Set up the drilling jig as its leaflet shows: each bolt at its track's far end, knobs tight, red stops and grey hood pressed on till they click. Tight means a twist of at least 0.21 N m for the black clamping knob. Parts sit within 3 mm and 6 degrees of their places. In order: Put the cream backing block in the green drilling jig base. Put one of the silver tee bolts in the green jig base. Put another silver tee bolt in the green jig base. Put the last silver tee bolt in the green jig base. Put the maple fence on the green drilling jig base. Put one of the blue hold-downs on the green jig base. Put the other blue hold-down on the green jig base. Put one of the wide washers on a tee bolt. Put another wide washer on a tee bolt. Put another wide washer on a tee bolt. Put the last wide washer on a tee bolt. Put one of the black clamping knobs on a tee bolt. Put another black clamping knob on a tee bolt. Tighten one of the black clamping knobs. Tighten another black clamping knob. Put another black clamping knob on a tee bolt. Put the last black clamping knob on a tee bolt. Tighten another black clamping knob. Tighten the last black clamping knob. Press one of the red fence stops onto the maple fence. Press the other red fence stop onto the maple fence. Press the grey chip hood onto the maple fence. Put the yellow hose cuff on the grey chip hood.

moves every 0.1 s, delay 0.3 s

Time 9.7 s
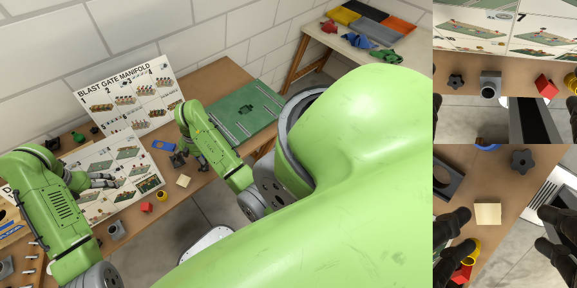C559 R475669334494599486592500462062t518461646i518539647m482539647r482461647e527616282 L396657296501600499577500564126t518574647i518426647m482426647r482574647e440613235

hold
R489503492497500501500
R477510486493501503500
R468519481491501504500
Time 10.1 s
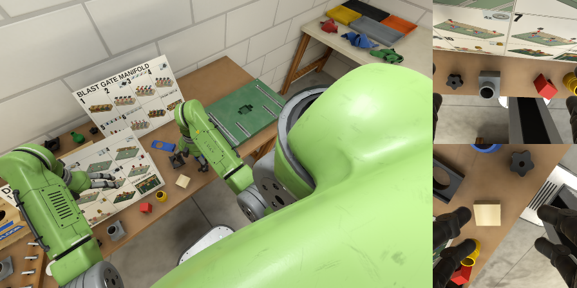C560 R475669334494599486592500462062t518461646i518539647m482539647r482461647e526616281 L396657296501600499577500564126t518574647i518426647m482426647r482574647e439613234

R467526480491501504500
R477533486494501503500
R490536493
R498530497
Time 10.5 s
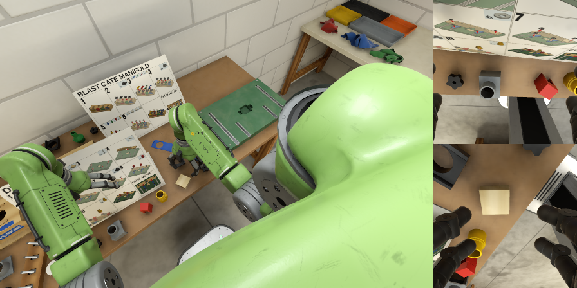C560 R465675328491597476592499461062t518461646i518539647m482539647r482461647e522620285 L396657296501600499577500564126t518574647i518426647m482426647r482574647e439613234

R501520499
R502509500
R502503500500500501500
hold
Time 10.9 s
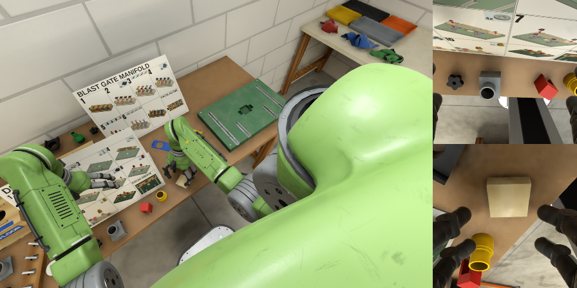C560 R461688325490596473592499460062t518461646i518539647m482539647r482461647e522625286 L396657296501600499577500564126t518574647i518426647m482426647r482574647e440613234

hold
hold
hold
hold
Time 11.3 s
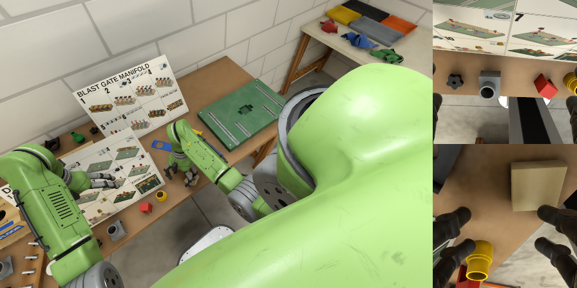C560 R461690325489595472592499460062t518461646i518539647m482539647r482461647e521626286 L396657296501600499577500564126t518574647i518426647m482426647r482574647e439613234

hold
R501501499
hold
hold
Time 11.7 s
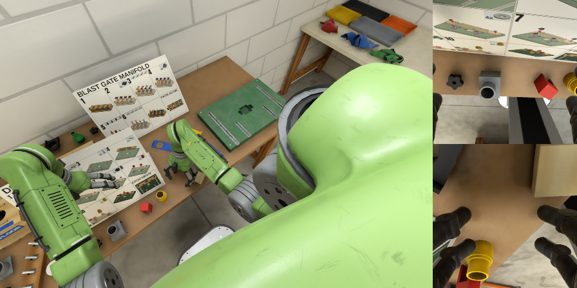C560 R461690325489595473592500460062t518461646i518539647m482539647r482461647e522626286 L396657296501600499577500564126t518574647i518426647m482426647r482574647e439613234

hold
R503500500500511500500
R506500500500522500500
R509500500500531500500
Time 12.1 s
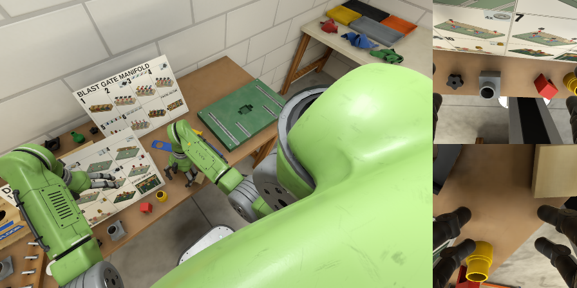C560 R461691325489595472592500460062t518461646i518539647m482539647r482461647e522626286 L396657296501600499577500564126t518574647i518426647m482426647r482574647e439613234

R510500501500537500500
R510500501500541500500
R509500501501542500500
R508500501501543500500
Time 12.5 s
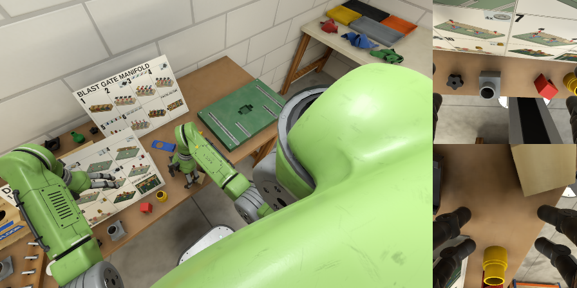C560 R464691325479595479568499426062t518461646i518539647m482539647r482461647e528628279 L396657296501600499577500564126t518574647i518426647m482426647r482574647e439613234

R508500500500543500500
R509500500500542501500
R509500501500542500500e517497484
R509500501500542500500
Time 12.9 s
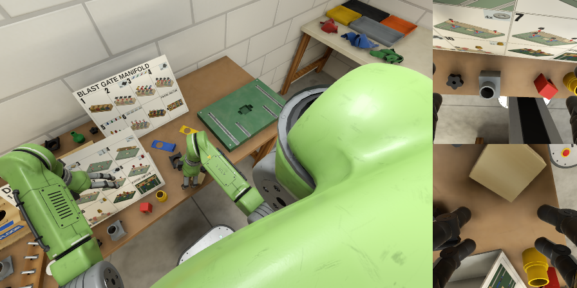C560 R468691326471596494520500402062t518461646i518539647m482539647r482461647e534630272 L396657296501600499577500564126t518574647i518426647m482426647r482574647e439613234

R508499502500543500500
R508500501500543500500
R507500501500542500500
R508500501500542500500
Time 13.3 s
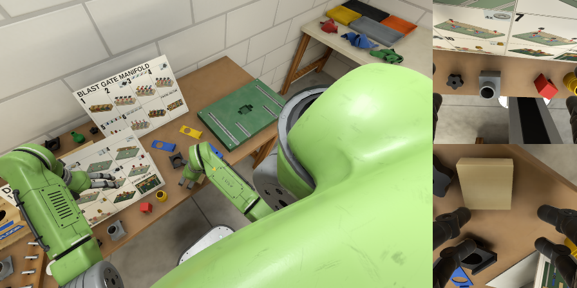C560 R471691326473596512459500409062t518461646i518539647m482539647r482461647e542629266 L396657296501600499577500564126t518574647i518426647m482426647r482574647e439613234

R508499501501543500500
R508500501500543500500
R507500502500542500500
R506499502500540500500
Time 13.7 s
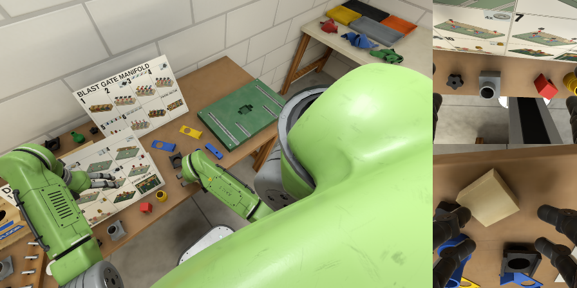C560 R474691326487596527410500456062t518461646i518539647m482539647r482461647e545630267 L396657296501600499577500564126t518574647i518426647m482426647r482574647e439613234

R506499502500537500500
R505499502500531500500
R505500501500523500500
R503500500500514500500
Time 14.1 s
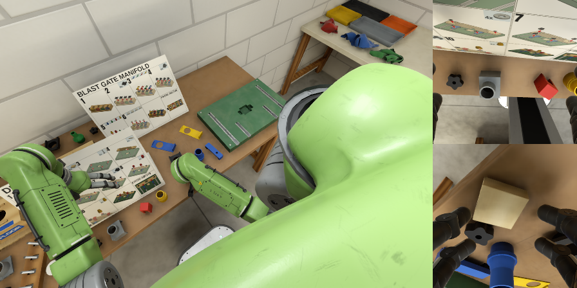C560 R476691327504595529401500513062t518461646i518539647m482539647r482461647e540632271 L396657296501600499577500564126t518574647i518426647m482426647r482574647e439613234

R502500500500508499500
hold
hold
hold
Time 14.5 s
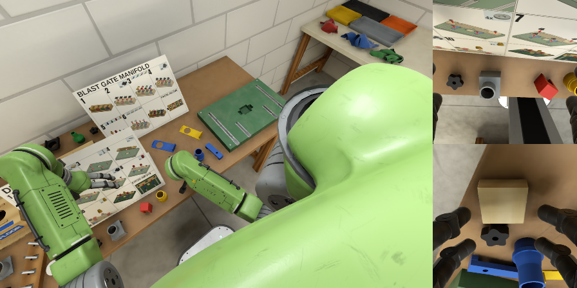C560 R477691328511595528407500536062t518461646i518539647m482539647r482461647e538632273 L396657296501600499577500564126t518574647i518426647m482426647r482574647e439613234

R503507502
R504515504500500501500
R503515503
R502509501
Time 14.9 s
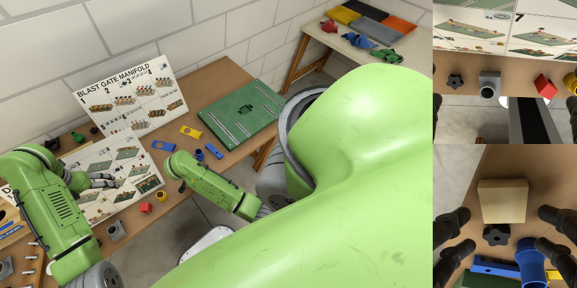C560 R477691328512595528407500538062t518461646i518539647m482539647r482461647e537632273 L396657296501600499577500564126t518574647i518426647m482426647r482574647e439613234

R501504500
hold
hold
Rt500503500i500497500m500497500r500503500
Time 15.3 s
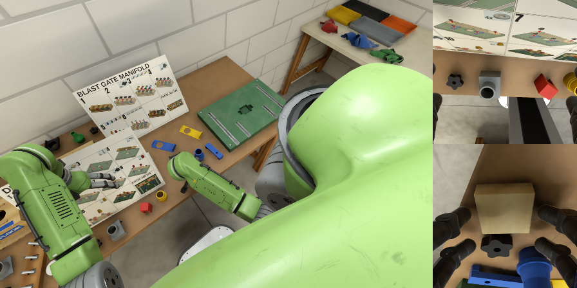C560 R478697329511596527407500538062t518461646i518539647m482539647r482461647e537634273 L396657296501600499577500564126t518574647i518426647m482426647r482574647e439613234

Rt500508500i500495500m500495500r500508500
Rt500505500i500495500m500495500r500505500
Rt500505500i500495500m500495500r500505500
Rt500504500i500495500m500495500r500505500
Rt500501500i500499500m500499500r500501500
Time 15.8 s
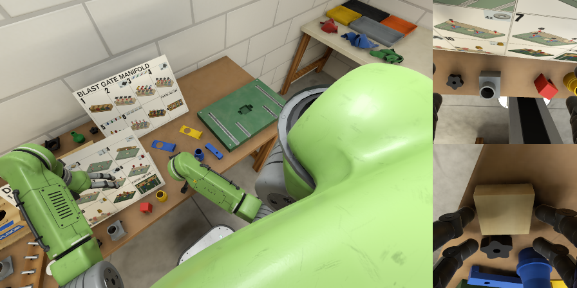C560 R478697329511596527407500538052t518467646i518535647m482535647r482466647e537634273 L396657296501600499577500564126t518574647i518426647m482426647r482574647e439613234

Rt500509498i500486497m500486497r500514497
Rt500521493i500469489m500470489r500530489
Rt500529489i500459482m500462483r500538483
Rt500523492i500467487m500480491r500520491
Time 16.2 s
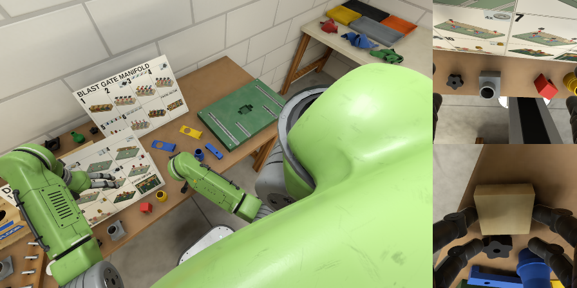C560 R478697329511596527407500538048t518469647i518533647m482531647r482469647e537634273 L396657296501600499577500564126t518574647i518426647m482426647r482574647e439613234

Rt500516496i500476493m500503503r500497503
Rt500511497i500483496m500510505r500490505
Rt500507499i500488498m500513506r500487506
Rt500505499i500492499m500509503r500491503
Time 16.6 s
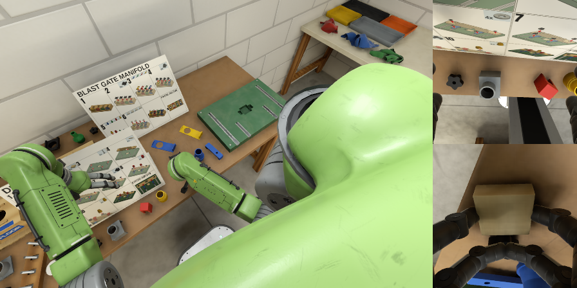C560 R478697329511596527407500538044t518470646i518530646m482506638r482495638e537634273 L396657296501600499577500564126t518574647i518426647m482426647r482574647e439613234

Rt500502500i500497500m500497499r500503499
Rt500500499i500500499m500491496r500508496
Rt500499500i500501500m500493497r500507497
Rm500498498r500502498
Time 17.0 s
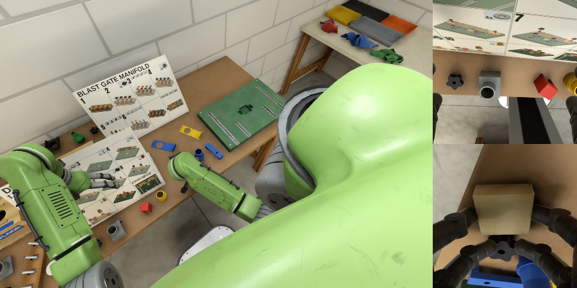C560 R478697329511596527407500538046t518469646i518531647m482517643r482484643e537634273 L396657296501600499577500564126t518574647i518426647m482426647r482574647e439613234

Rt500498500i500502500m500501500r500499500
Rt500495500i500505500m500509502r500492502
Rt500490500i500509500m500523505r500477505
Rt500493500i500507500m500523505r500476505
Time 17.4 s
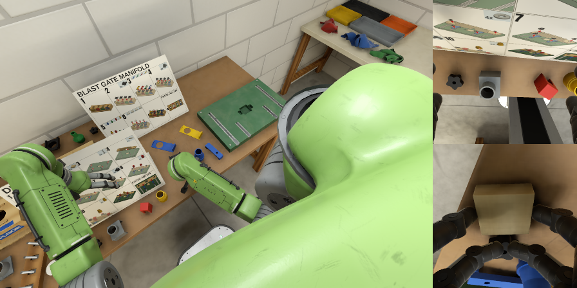C560 R478697329511596527407500538049t518468646i518533647m482510640r482490640e537634273 L396657296501600499577500564126t518574647i518426647m482426647r482574647e439613234

Rt500498500i500503500m500518503r500481503
Rt500502500i500499500m500510501r500490501
Rm500505501r500495501
R501497499m500503501r500497501
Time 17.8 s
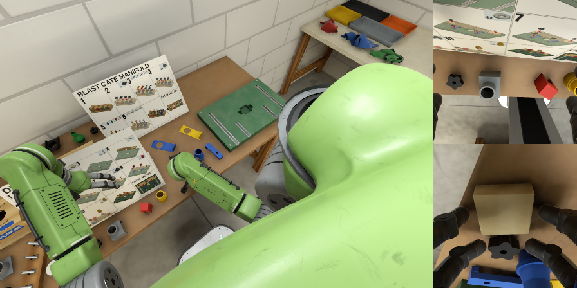C560 R478697329511596527407500538065t518459646i518540647m482531645r482469645e537634273 L396657296501600499577500564126t518574647i518426647m482426647r482574647e439613234

R500485498
R500471497
R500462496e500487501
R499461496
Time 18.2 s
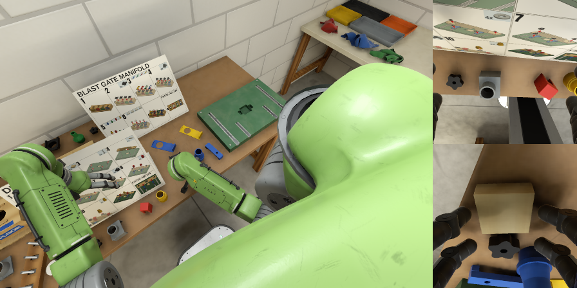C560 R478695329511596527407500538062t518461646i518539647m482539647r482462647e537633273 L396657296501600499577500564126t518574647i518426647m482426647r482574647e439613234

R499469496
R500479497
R500489499
hold
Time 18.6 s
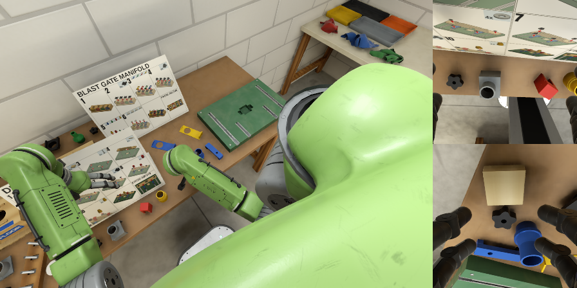C560 R478681328510596528407499537062t518461646i518539647m482539647r482461647e538630273 L396657296501600499577500564126t518574647i518426647m482426647r482574647e439613234

hold
hold
R501511500
R501522501
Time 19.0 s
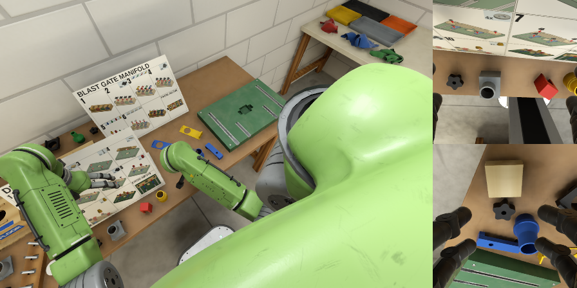C560 R478677328511596527407500538062t518461646i518539647m482539647r482461647e537628273 L396657296501600499577500564126t518574647i518426647m482426647r482574647e439613234

R502528501
R502528501
R502528502
R501526502
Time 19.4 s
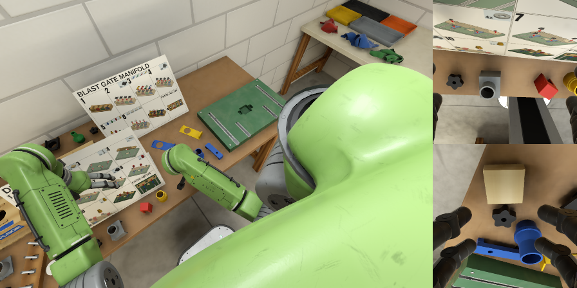C559 R478683328511596527407500538062t518461646i518539647m482539647r482461647e537629273 L396657296501600499577500564126t518574647i518426647m482426647r482574647e439613234

R501520501500499500500
R501513500
hold
hold
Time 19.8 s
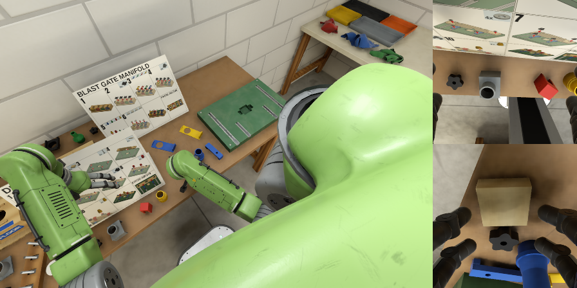C560 R478695329511596527407500538062t518461646i518539647m482539647r482461647e537633273 L396657296501600499577500564126t518574647i518426647m482426647r482574647e439613234

hold
Rt500503500i500497500m500497500r500503500
Rt500505500i500492500m500495500r500505500
Rt500505500i500495500m500495500r500505500
Rt500505500i500495500m500495500r500505500
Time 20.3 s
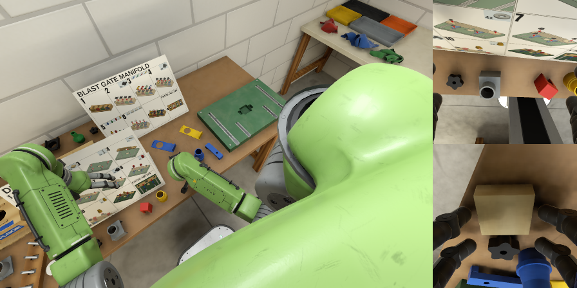C560 R478697329511596527407500537062t518461646i518539647m482539647r482461647e537634273 L396657296501600499577500564126t518574647i518426647m482426647r482574647e439613234

Rt500505500i500495500m500495500r500505500
Rt500501500i500499500m500499500r500501500
Rt500509498i500485497m500486497r500514497
Rt500521493i500468489m500469489r500531489
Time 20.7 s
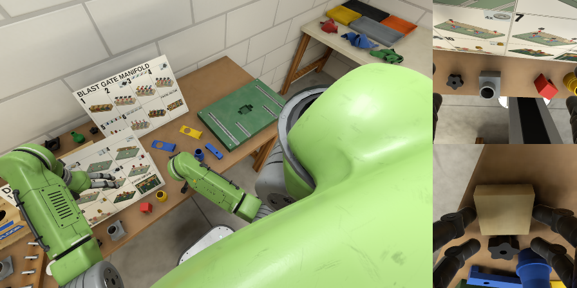C560 R478697329511596527407500537050t518467646i518533647m482534647r482466647e537634273 L396657296501600499577500564126t518574647i518426647m482426647r482574647e439613234

Rt500530489i500458481m500460482r500540482
Rt500525492i500465486m500478490r500522490
Rt500517495i500475492m500502502r500498502
Rt500512497i500482495m500509504r500491504
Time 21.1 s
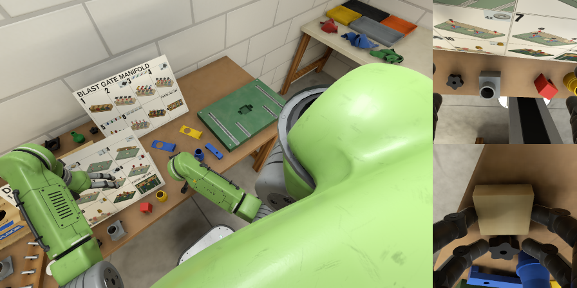C560 R478697329511596527407500537044t518470646i518530646m482511641r482489641e537634273 L396657296501600499577500564126t518574647i518426647m482426647r482574647e439613234

Rt500508498i500487497m500513505r500487505
Rt500505499i500492498m500509503r500491503
Rt500502499i500497499m500498499r500502499
Rt500501500i500500501m500491497r500509497
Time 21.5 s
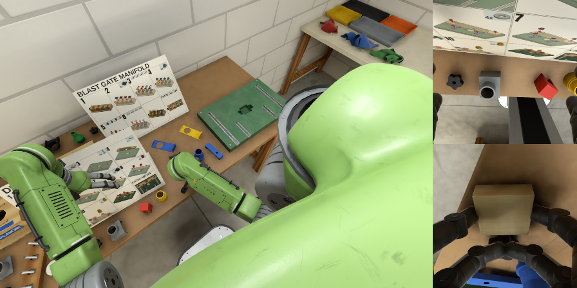C560 R478697329511596527407500537044t518469646i518530646m482511641r482490641e537634273 L396657296501600499577500564126t518574647i518426647m482426647r482574647e439613234

Rt500499500i500501500m500493497r500507497
Rt500499500i500501500m500498499r500502499
Rt500498500i500502500m500501500r500499500
Rt500495500i500505500m500509502r500491502
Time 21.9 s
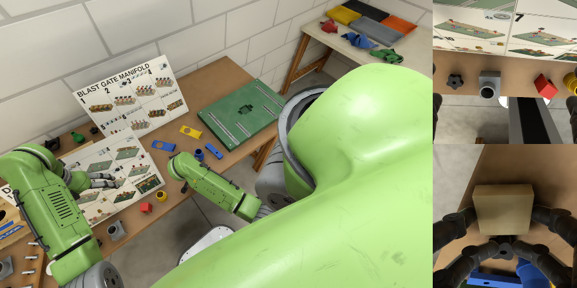C560 R478697329511596527407500537048t518468646i518532647m482511641r482490641e537634273 L396657296501600499577500564126t518574647i518426647m482426647r482574647e439613234

Rt500491501i500509500m500523505r500477505
Rt500493500i500506500m500524505r500476505
Rt500498500i500502500m500519504r500481504
Rt500502500r500490502
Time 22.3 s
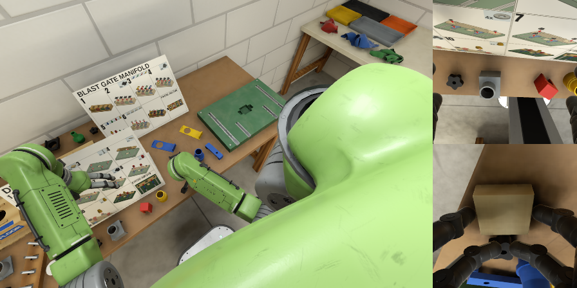C560 R478697329511596527407500537058t518462646i518537647m482518643r482482643e537634273 L396657296501600499577500564126t518574647i518426647m482426647r482574647e439613234

Rm500505501r500495501
R500498499t500501500m500503500r500497500
R500485498
R499470497
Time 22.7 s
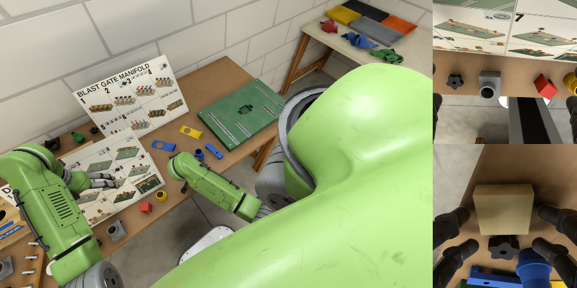C560 R478697329511596527407500537062t518461647i518539647m482537647r482463647e537634273 L396657296501600499577500564126t518574647i518426647m482426647r482574647e439613234

R499460496
R499459496
R499468497
R499479498
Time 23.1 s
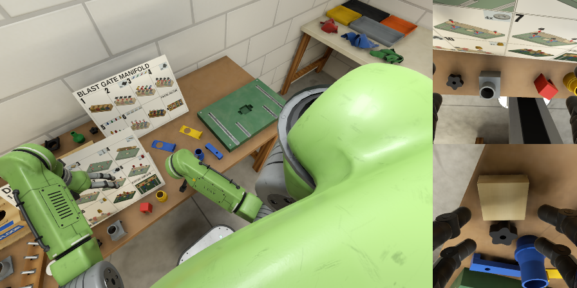C560 R478687328511596527407500537062t518461646i518539647m482539647r482461647e537631273 L396657296501600499577500564126t518574647i518426647m482426647r482574647e439613234

R500490498
hold
hold
R502511501
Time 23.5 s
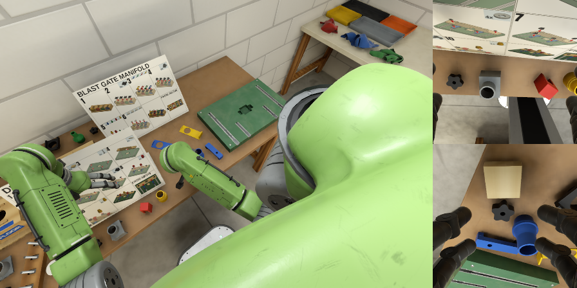C559 R477677328511596527407500537062t518461646i518539647m482539647r482461647e537629273 L396657296501600499577500564126t518574647i518426647m482426647r482574647e439613234

R504522502
R504528502
R503528502e503504498
R504528502501501501500
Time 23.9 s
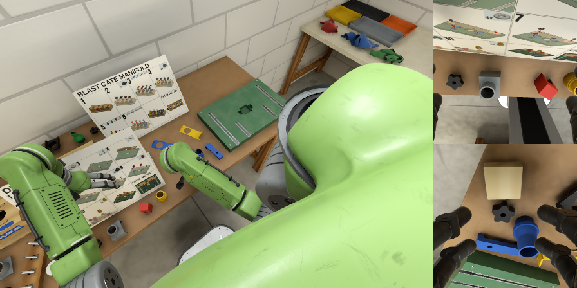C560 R478681328511596527407501537062t518461646i518539647m482539647r482461647e537630273 L396657296501600499577500564126t518574647i518426647m482426647r482574647e439613234

R504527502
R502521501
R500513500
R500506499
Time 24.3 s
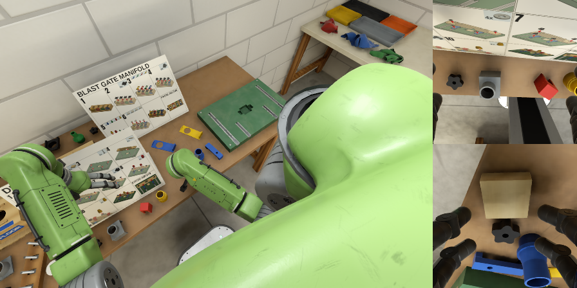C560 R479694329511595528408500538062t518461646i518539647m482539647r482461647e538632272 L396657296501600499577500564126t518574647i518426647m482426647r482574647e439613234

hold
hold
Rt500503500i500497500m500497500r500503500
Rt500508500i500495500m500495500r500505500
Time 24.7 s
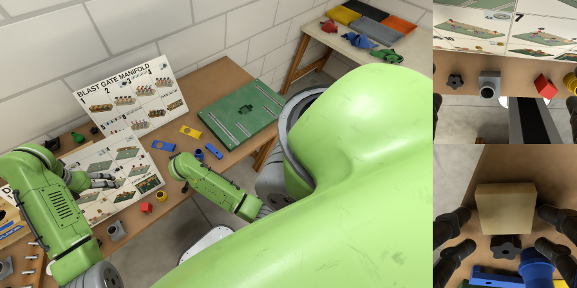C560 R479697329511595528407500538062t518461646i518539647m482539647r482461647e538633272 L396657296501600499577500564126t518574647i518426647m482426647r482574647e439613234

Rt500505500i500495500m500495500r500505500
Rt500505500i500495500m500495500r500505500
Rt500504500i500495500m500495500r500505500
Rt500501500i500498500m500499500r500501500
Rt500509498i500486497m500486497r500514497
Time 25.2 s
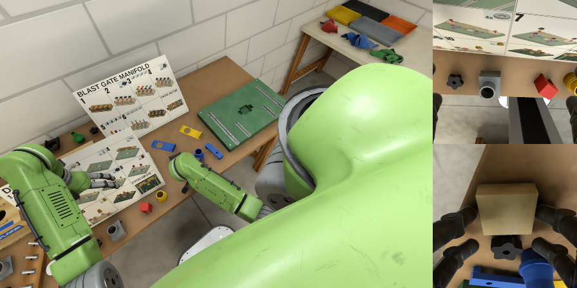C560 R479697329511595528407500538052t518467647i518535647m482535647r482465647e538633272 L396657296501600499577500564126t518574647i518426647m482426647r482574647e439613234

Rt500521493i500469489m500470490r500530490
Rt500530489i500459482m500461483r500539483
Rt500524492i500466487m500479491r500521491
Rt500517495i500476493m500503502r500497502
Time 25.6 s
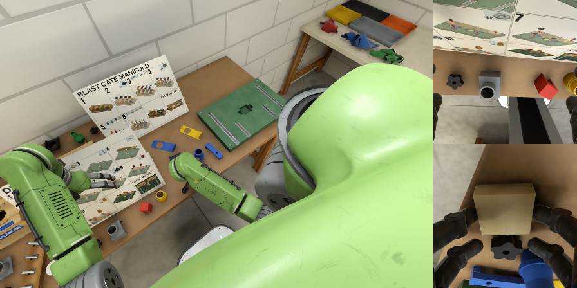C560 R479697329511595528407500538046t518469646i518532647m482529646r482471646e538633272 L396657296501600499577500564126t518574647i518426647m482426647r482574647e439613234

Rt500511497i500483496m500510505r500490505
Rt500508498i500488497m500513505r500487505
R500498499t500504500i500493499m500515505r500485505 L502499498
R500490500t500503499i500495499m500513503r500487503 L507497491
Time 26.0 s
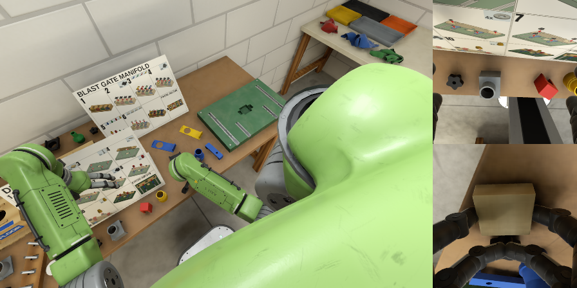C560 R479697329511595528407500538044t518470646i518530646m482507640r482493640e538633272 L396657296501600499577500564126t518574647i518426647m482426647r482574647e439613234

R501480500t500503500i500497500m500510502r500490502 L513496483
R501468499t500502500i500498500 L514497482
R501460498500498499500t500506499i500493499m500499500r500501500 L511498486
R500459499500491499500t500510498i500486497m500491498r500509498 L506499492
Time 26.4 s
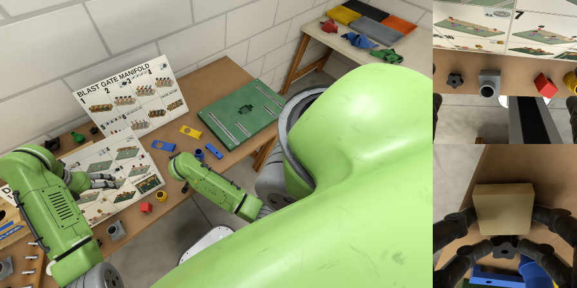C560 R479696329511595528407500538046t518469647i518531646m482522645r482478645e538633272 L397657295501600499577500564126t518574647i518426647m482426647r482574647e440613233

R501466499500481500500t500513496i500481495m500487496r500513496
R503479500500470500500t500511497i500483496m500491498r500509498
R505491500500463499500t500511498i500485497m500497500r500503500
R506497499500460499500t500508499i500488498m500504502r500496502
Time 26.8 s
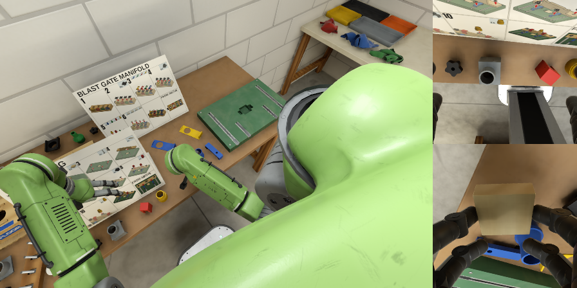C559 R479681329509595529405499532046t518470647i518531647m482524645r482476645e538630272 L401656289501600499577500564126t518574647i518426647m482426647r482574647e444613228

R506497499500460500500t500507499i500491498m500506502r500493502
R505497499500464500500t500505499i500492499m500507502r500493502e506500484
R503498500501470500500i500493499m500506501r500494501
R502499500501478500500t500504499i500494499m500505501r500496501
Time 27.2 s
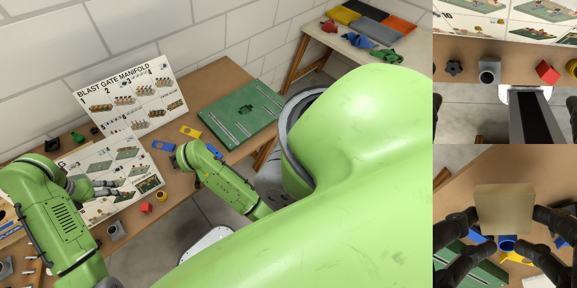C560 R481675329495596529401500483045t518470647i518531647m482517644r482483644e545627266 L401656289501600499577500564126t518574647i518426647m482426647r482574647e444613228

R501498500500486500500i500495499r500496500
Rt500503500m500503501r500497501
hold
R501500499500500500500t500505499i500493499m500499500r500501500
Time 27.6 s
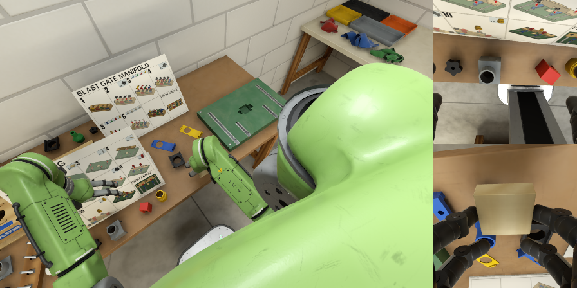C559 R483674330482595524420500440046t518470647i518532647m482525646r482475646e546626261 L401655289501600499577500564126t518574647i518426647m482426647r482574647e444612228

Rt500505499i500494499m500499500r500501500
Rt500504499m500500499
Ri500495499m500501500r500499500
Rt500503499
Rm500502500 L501501499
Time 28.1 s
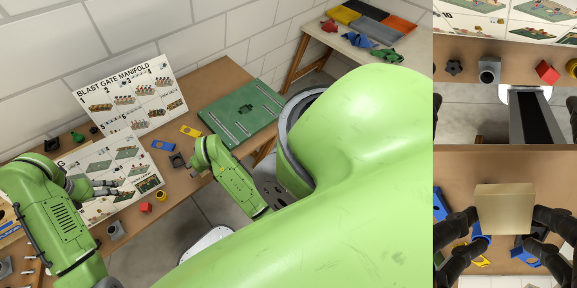C559 R483674330481595523422500437046t518470647i518532647m482526646r482474646e546626260 L401655289501600499577500564126t518574647i518426647m482426647r482574647e444612228

Rm500501500 L501502499
Rt500506499i500492499m500497499r500503499
Rt500509498i500488498m500492498r500507498
Rt500510498i500486497m500491498r500509498
Rt500509498i500488498m500495499r500505499
